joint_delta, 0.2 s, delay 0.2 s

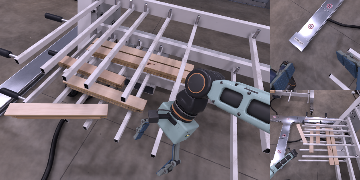R joints -50 22 3 90 25 71 81, 248 466 217, -33 25 -91, 60 80 0, 116. Torso joints 20. Camera 27 466 744, 63 19 -75, 36 -93 7

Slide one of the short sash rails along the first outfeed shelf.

R514489504569611390555500
